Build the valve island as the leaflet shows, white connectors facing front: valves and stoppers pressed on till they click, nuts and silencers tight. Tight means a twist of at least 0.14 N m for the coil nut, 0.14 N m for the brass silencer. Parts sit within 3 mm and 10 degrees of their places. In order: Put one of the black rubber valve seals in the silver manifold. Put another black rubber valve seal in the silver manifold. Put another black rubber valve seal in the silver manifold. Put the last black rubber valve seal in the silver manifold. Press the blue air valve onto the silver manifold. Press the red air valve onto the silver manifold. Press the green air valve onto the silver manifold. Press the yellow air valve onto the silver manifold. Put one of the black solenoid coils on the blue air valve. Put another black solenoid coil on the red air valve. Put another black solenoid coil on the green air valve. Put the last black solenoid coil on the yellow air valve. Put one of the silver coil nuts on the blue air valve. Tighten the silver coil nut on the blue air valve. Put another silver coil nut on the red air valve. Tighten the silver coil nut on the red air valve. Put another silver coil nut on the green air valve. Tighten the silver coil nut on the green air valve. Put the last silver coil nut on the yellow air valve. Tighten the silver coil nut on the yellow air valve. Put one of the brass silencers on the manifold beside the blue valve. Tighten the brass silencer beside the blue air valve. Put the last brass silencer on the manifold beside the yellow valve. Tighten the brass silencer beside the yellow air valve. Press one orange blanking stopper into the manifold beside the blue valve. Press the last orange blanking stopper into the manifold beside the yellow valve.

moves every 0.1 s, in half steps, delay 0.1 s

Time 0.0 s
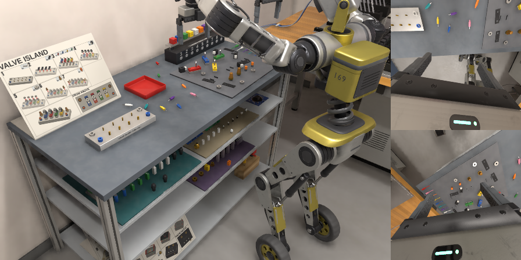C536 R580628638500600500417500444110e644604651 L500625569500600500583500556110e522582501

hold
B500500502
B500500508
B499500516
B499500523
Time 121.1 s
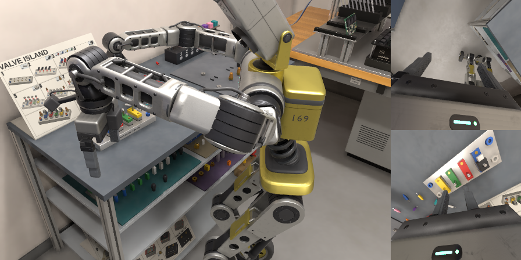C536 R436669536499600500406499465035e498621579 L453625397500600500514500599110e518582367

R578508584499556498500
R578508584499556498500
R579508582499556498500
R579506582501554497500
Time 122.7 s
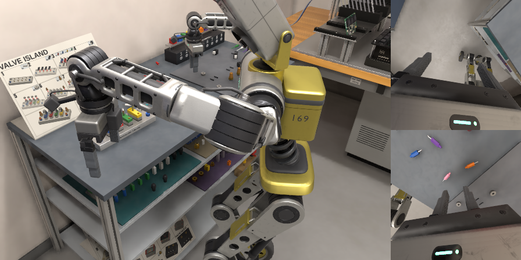C536 R501673607500600500473500596035e573622607 L453625397500600500514500599110e518582367

R576506581502554499500e559502481
R579504582502554499500
R580506579500554500500
R577506578500554500500
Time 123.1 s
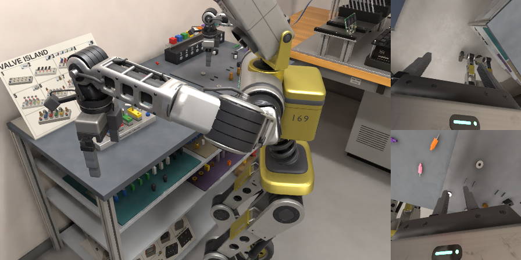C536 R521675627500600500520500598035e590621602 L453625397500600500514500599110e518582367

R576504576502554499500
R575504579502554499500e519502489
R576504581500554500500e509508496
R576504581499554498500
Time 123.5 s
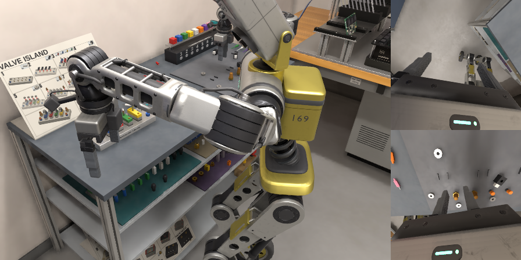C536 R537676645499600500558501581035e594622600 L453625397500600500514500599110e518582367

R577504582501554497500
R575504583502554499500
R563510571502546499500
R548520551502534499500
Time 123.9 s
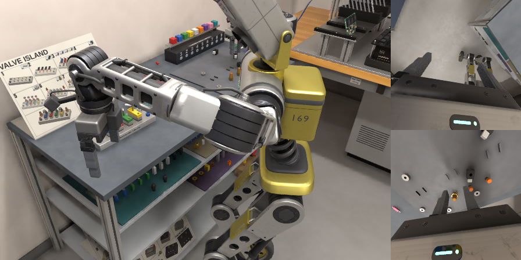C536 R554677663500600499586501551035e590621601 L453625397500600500514500599110e518581367

R528526529502520499500
R509526511
R496518502
hold
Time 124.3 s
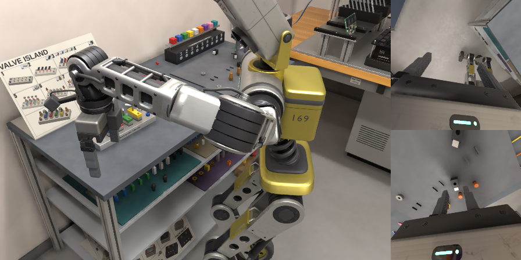C536 R559681668500600500592500539035e588622602 L453625397500600500514500599110e518581367

hold
R500500500
hold
R500512500e503508501
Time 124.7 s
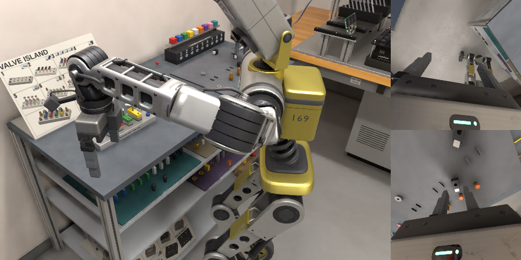C536 R559682668500600500592500540035e588622602 L453625397500600500514500599110e518581367

R499528498e501510502
R497546497e496508502
R497560497e493510503 Le500502500
R497552499
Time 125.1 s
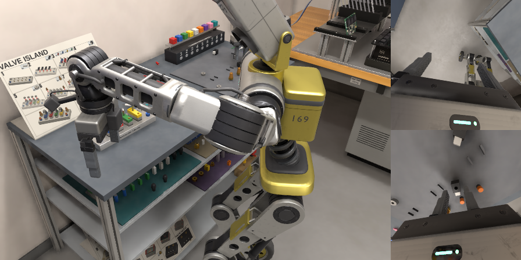C536 R559690668500600500592500540035e588623603 L453625397500600500514500599110e518582367

R499534498
R500516500
R500504500
hold
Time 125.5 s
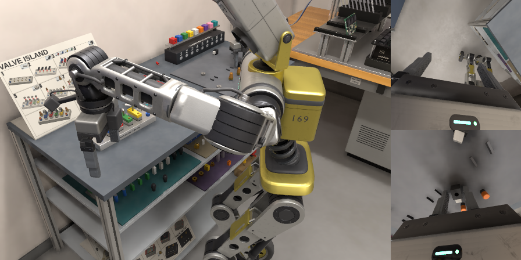C536 R558697668500600500592500540035e586625603 L453625397500600500514500599110e518582367

hold
R500500500500500500481
hold
hold
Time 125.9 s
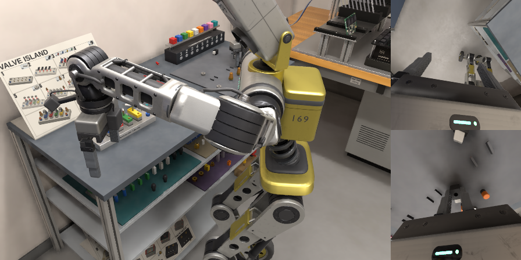C536 R558697668500600500592500540021e586625603 L453625397500600500514500599110e518582367

hold
R500500500500500500494
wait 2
R500480500
R499456498
R491430489500498500500
R476418475e524490490
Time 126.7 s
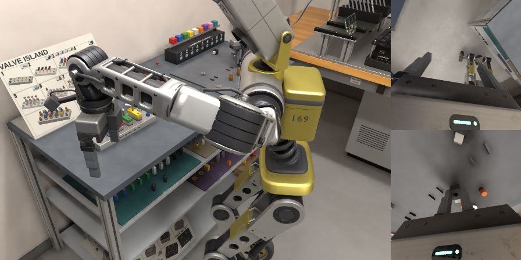C536 R558690667500600500592500540021e589623602 L453625397500600500514500599110e518582367

R455440450500496500500
R434472428500494500500
R426490419497494499500
R421494418498494501500e504502498
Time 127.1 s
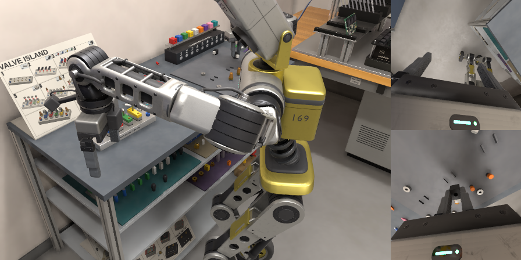C536 R549679657500600501590499543021e593621600 L453625397500600500514500599110e518582367

R421494418498492501500e498504501
R421494418498492501500e486504508
R421494418498494501500
R424494419498494501500
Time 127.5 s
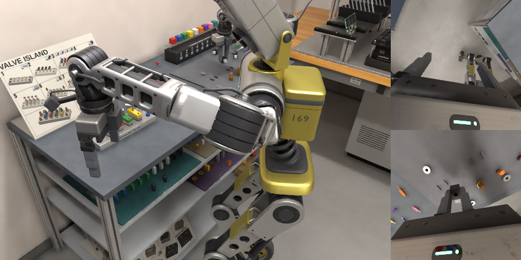C536 R532678639500600501588499548021e593622600 L453625397500600500514500599110e518582367

R424494419498492501500
R421494418500492500500
R422492420500492500500
R423490422498492501500
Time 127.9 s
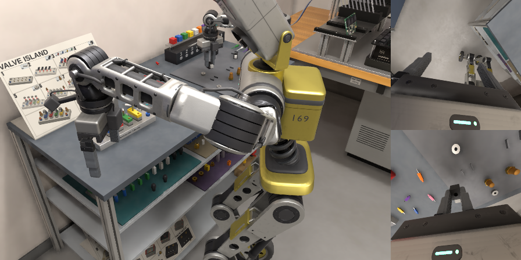C536 R513676619500600501585499553021e582621605 L453625397500600500514500599110e518582367

R423492422498494501500
R423492422500494500500
R421490423500492500500
R418490422498492501500
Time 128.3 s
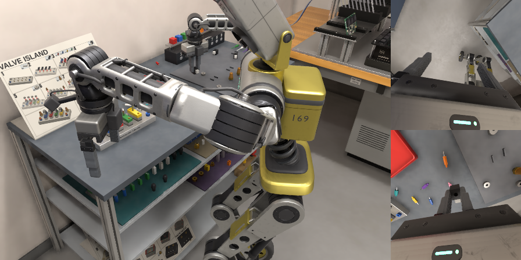C536 R496674601500600500582499557021e565623609 L453625397500600500514500599110e518582367

R420492421498494501500
R422494420500494500500e403498496 Le500500500
R421492418500492500500
R421490418501492502500
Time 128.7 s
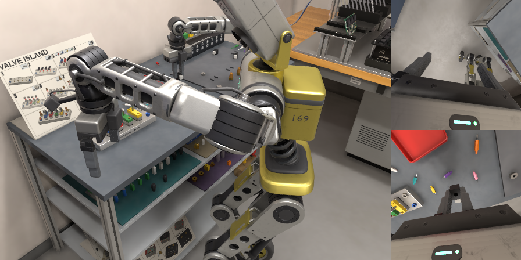C536 R479672583501600500579499562021e543623607 L453625397500600500514500599110e518582367

R425494417500494500500
R426496419498494501500
R423496418499492503500
R421494418501492502500
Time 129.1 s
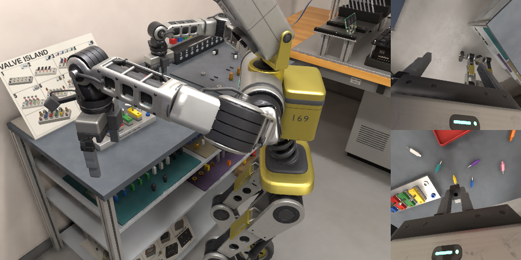C536 R464671567501600500576499565021e526623602 L453625397500600500514500599110e518582367

R421492418500494500500
R422492420498494501500
R423492422499492503500
R424490424501492502500
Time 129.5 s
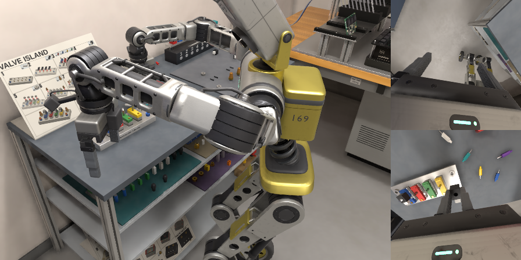C536 R445670546501600500572500570021e502622584 L453625397500600500514500599110e518582367

R424492424501494502500
R426496423501494502500
R439506435501494502500
R455516452
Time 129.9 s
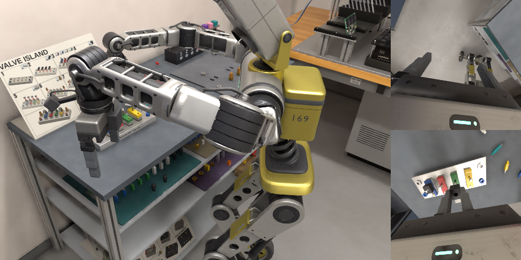C536 R429669529501600500568499573021e489621563 L453625397500600500514500599110e518582367

R474522476499498503500
R493522494
R501516502
hold
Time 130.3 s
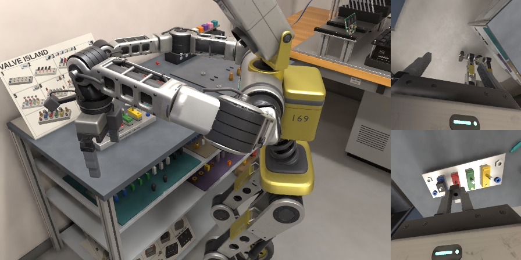C536 R425672524500600500567500574021e488622559 L453625397500600500514500599110e518582367

hold
hold
R501510502
R498520501
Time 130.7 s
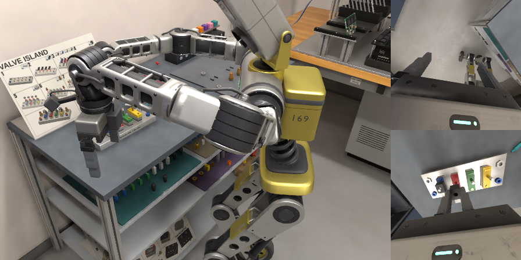C536 R425674524499600500567500574021e488623559 L453625397500600500514500599110e518582367

R500520500
R499516498
hold
hold
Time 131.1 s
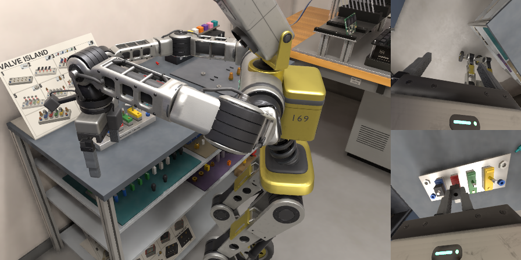C536 R425678524500600500567500574021e488625559 L453625397500600500514500599110e518582367

hold
hold
R500516500
R501530502
R501536502
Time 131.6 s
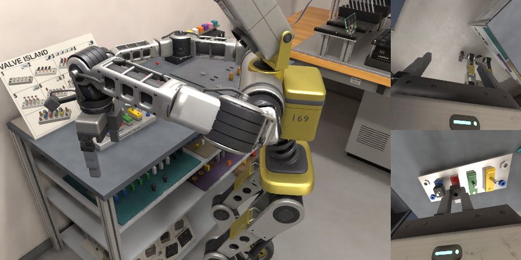C536 R424679524499600500567501574021e488626559 L454625397500600500514500599110e518582367

R501544502
R500520500499500498500
hold
hold
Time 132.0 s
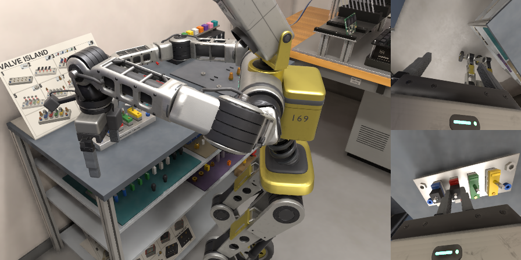C536 R425685524500600500567500574021e488628559 L453625397500600500514500599110e518582367

hold
R501500502500500500514
R501500502500500500508
R500500500
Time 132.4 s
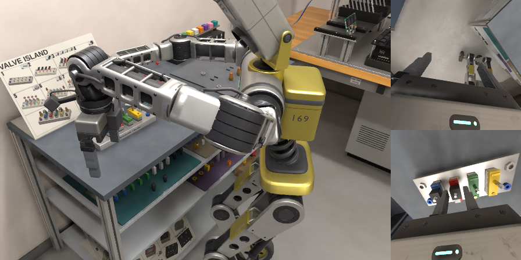C536 R425685524500600500567500574030e488628559 L453625397500600500514500599110e518582367

hold
hold
hold
R500480500
R503458501
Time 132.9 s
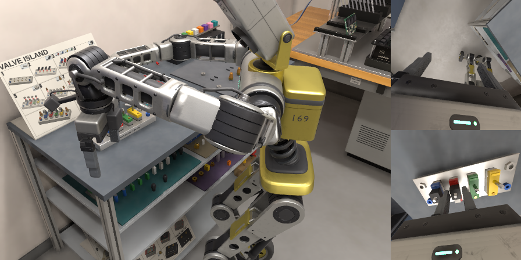C536 R425685524500600500567500574029e488628559 L453625397500600500514500599110e518582367

R508434509
R516422522502504499506
R537444545503508497500
R560478568505512496500e537484576
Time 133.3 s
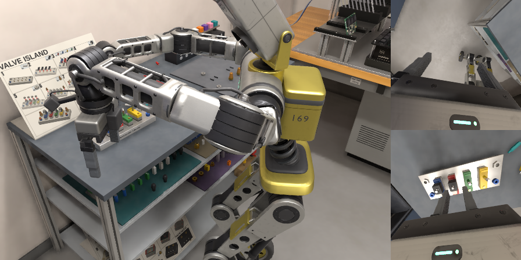C536 R427670528500600501568499573035e490621566 L453625397500600500514500599110e518582367

R571498578504512494500
R574502581504512494500
R574506581504514494500
R573504579504514494500
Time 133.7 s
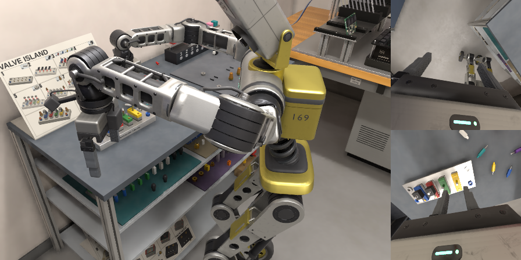C536 R443669545504600504575495566035e502621584 L453625397500600500514500599110e518581367

R572504582506514493500
R570504583507514495500
R572506582507512495500
R572506582507512495500
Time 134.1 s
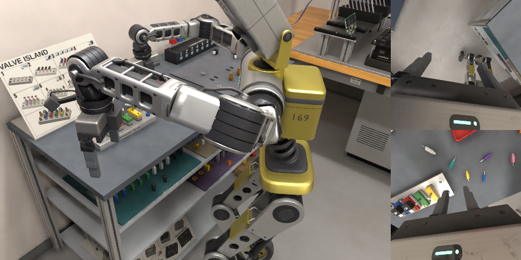C536 R458669563507599508581490558035e518621597 L453625397500600500514500599110e518581367

R571506578505514496500
R568506577505514496500
R568506577507512495500
R571504578507512495500
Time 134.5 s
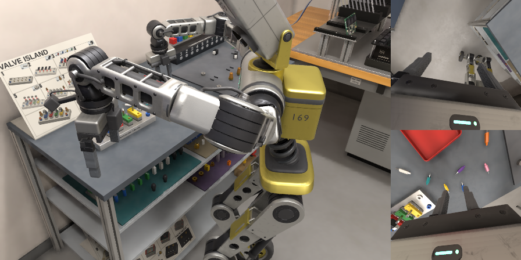C536 R474671581511599511586485548035e535622605 L453625397500600500514500599110e518581367

R571504578507512495500
R565504576507512495500
R552504560505510496500
R535502541504506498500
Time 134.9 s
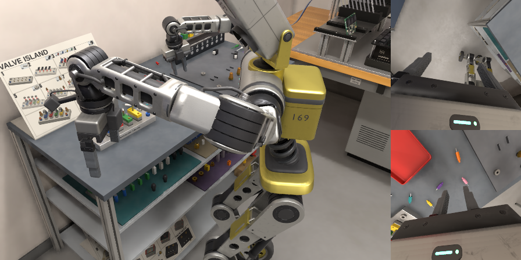C536 R487671597515598514589481541035e548622608 L453625397500600500514500599110e518581367

R518500521
hold
hold
hold
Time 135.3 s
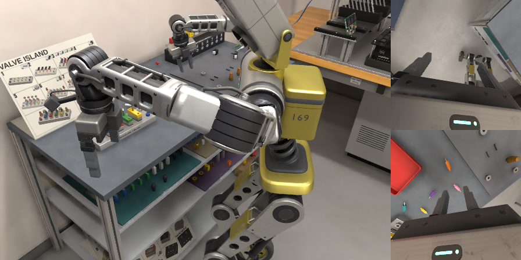C536 R492672602516598515590480538035e553622609 L453625397500600500514500599110e518581367

hold
B500500501
B500500505
B500500514
B500500525
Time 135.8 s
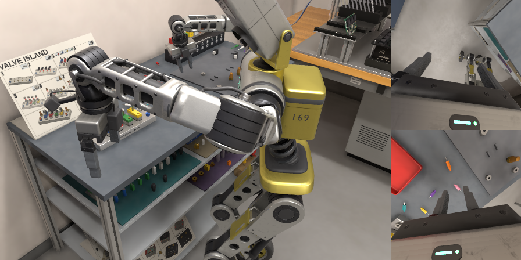C536 R490672601516598515590479539035e551622609 L454625396500600500513500599110e520581366

R499500498 L501500497 B500500535
B500500543
R499500498 B500500551
B500500559
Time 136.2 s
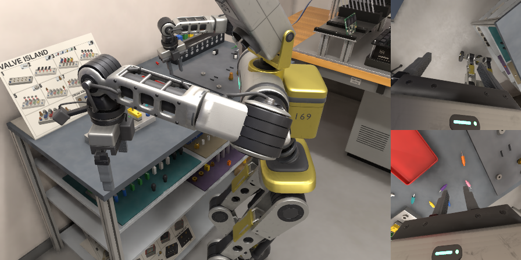C536 R479672594514598517586480547035e539622607 L463625385500600500504500600110e530581363

R497500499 L502500499 B500500565
B500500570
B500500574
B500500577
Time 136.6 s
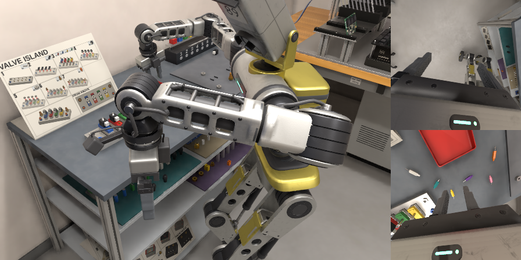C536 R457672575511598519575479563035e514622600 L483625367500600500484500599110e554581358

B500500578
B500500578
B500500577
B500500574
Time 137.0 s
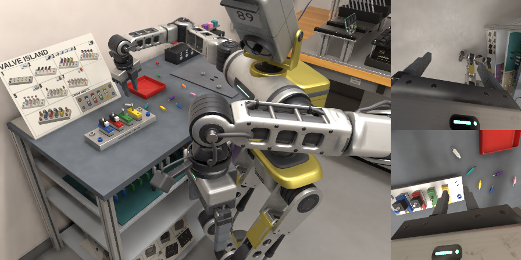C536 R437672547506598521557479579035e486622585 L512625352500600500461500592110e582582360

B500500569
L500500500 B500500564
B500500558
B500500550
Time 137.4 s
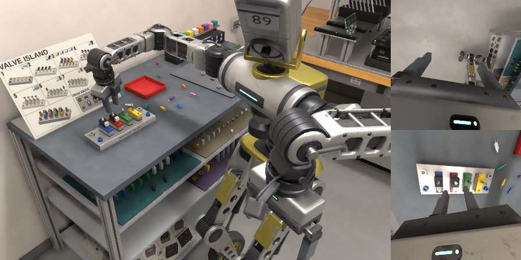C536 R424672515501598522537479591035e461622561 L543625343500600500440500580110e612582369

R501500502 B500500542
L498500501 B500500533
B500500523
B500500513
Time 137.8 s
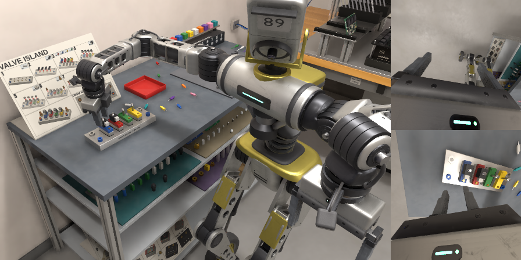C536 R421672498498598522526479594035e453622550 L559625342500600500431500572110e623581375

R499500503 L497500499 B498500504
B489500500
R501500502 B476500500
B462500500
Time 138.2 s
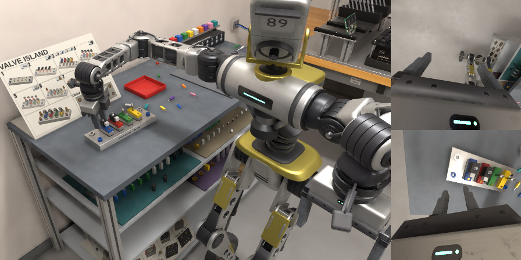C536 R421672497498598522524479595035e453622551 L562625342500600500430500571110e625581377

B451500500
B444500500
B441500501
L501500502 B442500501
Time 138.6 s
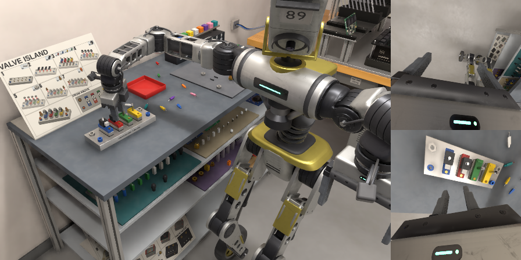C536 R438672514498598522524479595035e473622570 L579625359500600500430500571110e644581395

B446500500
B453500500
B463500500
B476500500
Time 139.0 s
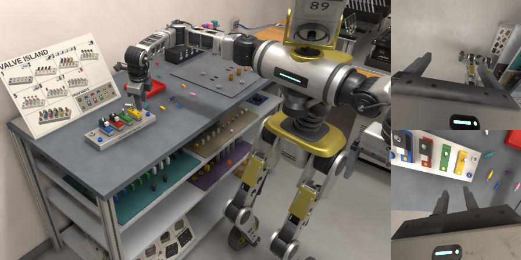C536 R453672529497598522524480595035e485622582 L594625374500600500430500571110e657581408

B491500499
B500500494
B502500482
B500500468
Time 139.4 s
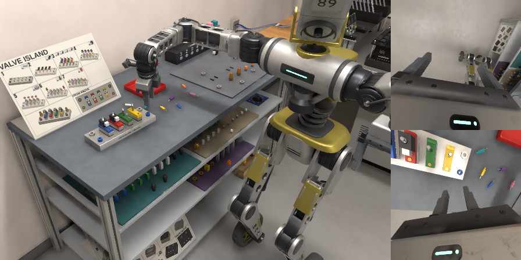C536 R458672535498598522525479595035e491622589 L596625378500600500431500572110e659581411

R502500506500502500500 L499498503 B499500456
B499500445
L497500499 B500500437
R498500501 B500500431
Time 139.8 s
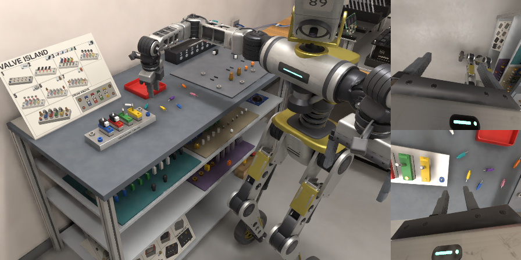C536 R462672552501598522538479590035e500622601 L580625380500600500440500580110e647581405

L498500501 B500500428
R501500502 B499500428
B499500431
B500500436
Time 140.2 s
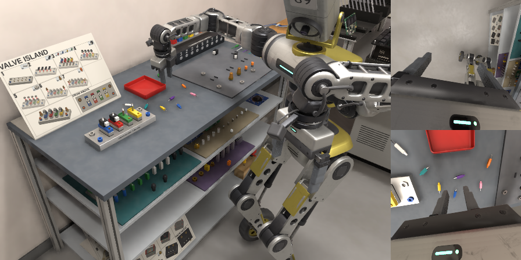C536 R473672582506598521556479580035e522622620 L550625388500600500459500591110e621581397

B501500444
R499500498 B500500454
R499500498 L502500499 B500500466
B500500480
